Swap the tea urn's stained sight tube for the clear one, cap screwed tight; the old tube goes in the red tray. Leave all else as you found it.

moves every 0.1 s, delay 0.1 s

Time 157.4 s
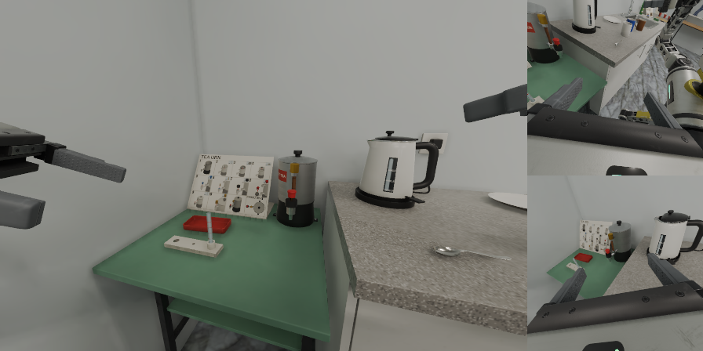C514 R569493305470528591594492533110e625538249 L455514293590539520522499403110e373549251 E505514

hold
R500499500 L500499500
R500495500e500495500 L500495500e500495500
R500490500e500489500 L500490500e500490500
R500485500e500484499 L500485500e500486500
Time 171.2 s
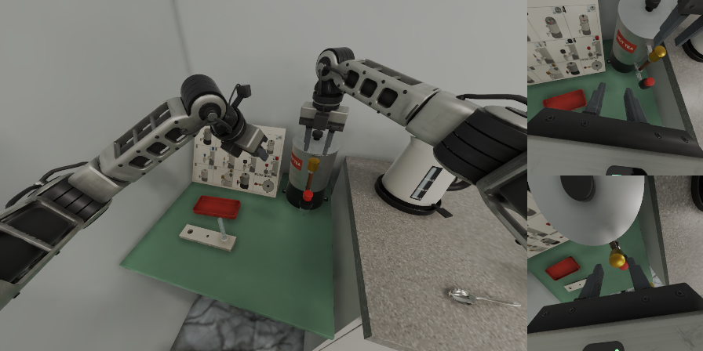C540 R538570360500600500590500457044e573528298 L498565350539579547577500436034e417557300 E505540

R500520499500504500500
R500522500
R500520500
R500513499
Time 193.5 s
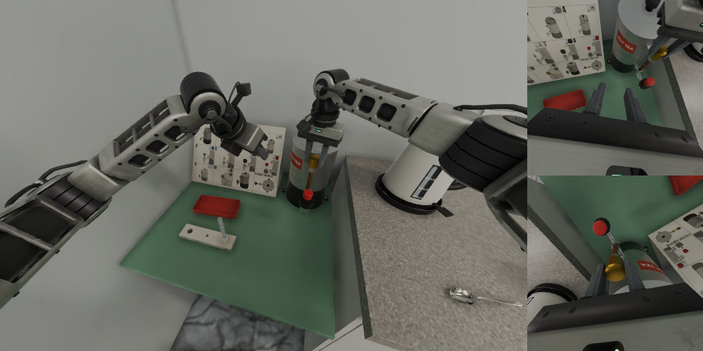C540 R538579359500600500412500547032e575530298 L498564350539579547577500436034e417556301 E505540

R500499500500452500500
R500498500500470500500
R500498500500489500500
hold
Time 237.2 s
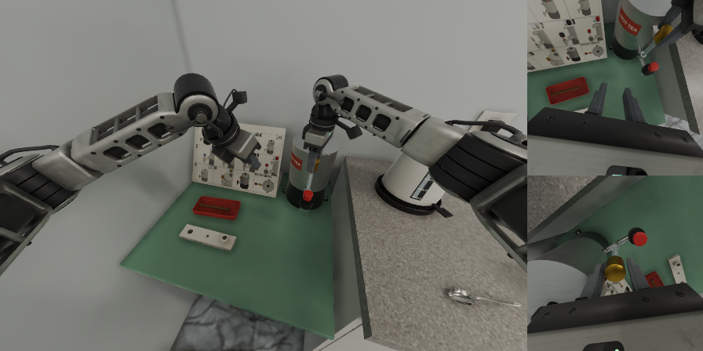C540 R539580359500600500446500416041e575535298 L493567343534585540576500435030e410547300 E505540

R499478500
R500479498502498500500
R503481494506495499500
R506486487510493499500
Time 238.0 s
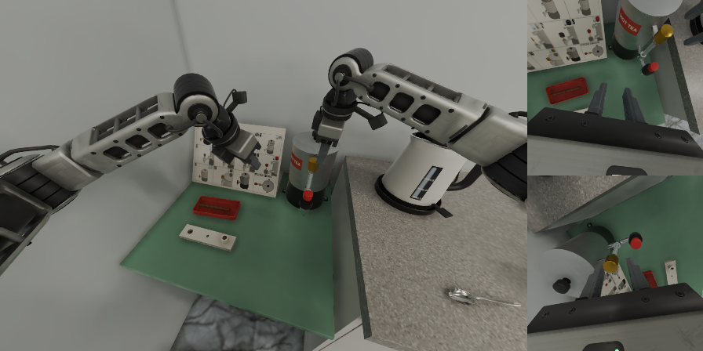C540 R541568351501598519460517410041e590532292 L493567343534585540576500435030e410547300 E505540

R509495474512488498500
R509495474511488497500
R508495474511488497500
R507495478509490498500
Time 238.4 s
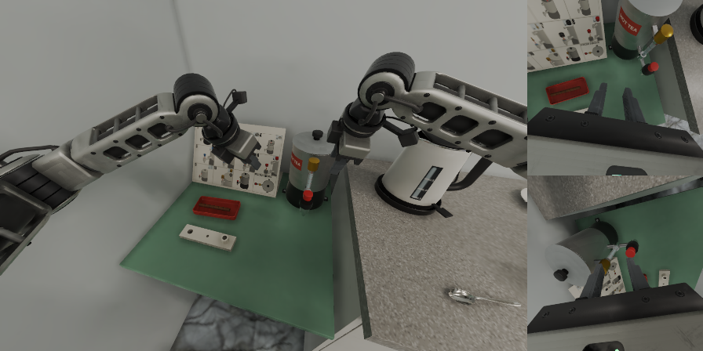C540 R546565338500592539479538410041e607534279 L493567343534585540576500435030e410547300 E505540

R505497484506493499500
R503498491504495499500
hold
R500500499
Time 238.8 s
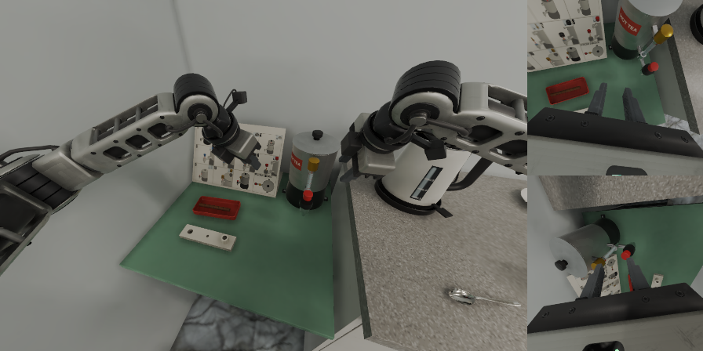C540 R548564332497588547489546412041e612534275 L493567343534585540576500435030e410547300 E505540

hold
hold
hold
hold
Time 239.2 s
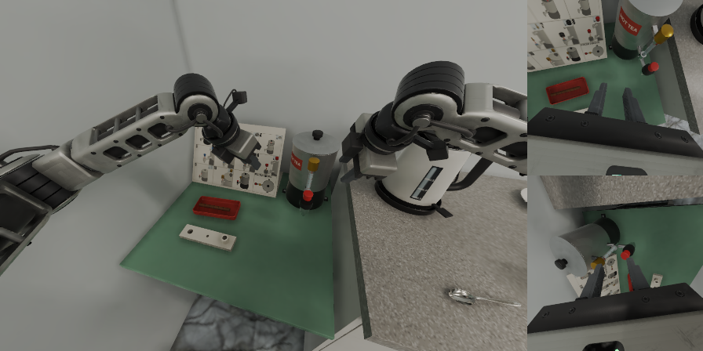C540 R548564332497588547489546412041e612534275 L493567343534585540576500435030e410547300 E505540

hold
hold
hold
hold
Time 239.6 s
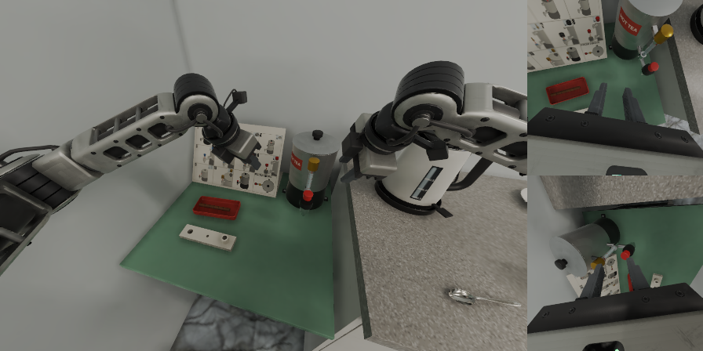C540 R548564332497588547489546412041e611534275 L493567343534585540576500435030e410547300 E505540

done
